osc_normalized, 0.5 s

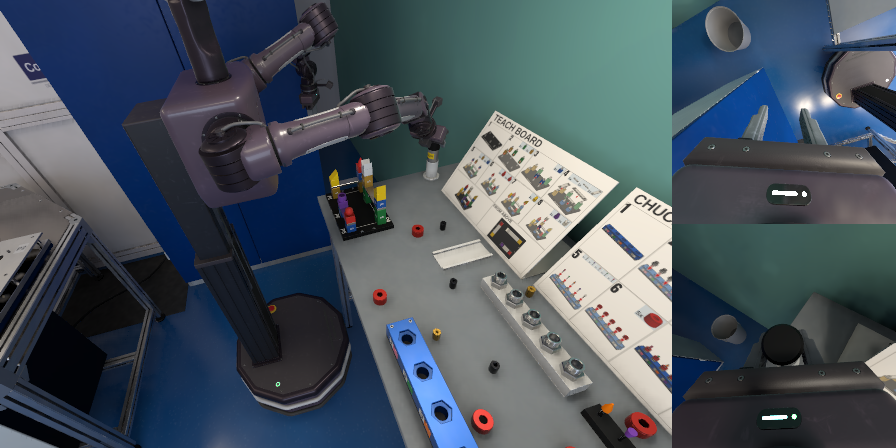R 701 151 136, 55 44 -71, 63 -78 0, 41. L 323 534 142, -1 0 -100, -43 -90 0, 46. Base. Camera 180 -795 707, 10 74 -66, 97 -22 -11

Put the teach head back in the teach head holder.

[-0.003, -0.003, -0.006, 0.000, 0.000, 0.000, -0.20, 0.000, 0.000, 0.000, 0.000, 0.000, 0.000, 0.17, 0.000, 0.000, 0.000]
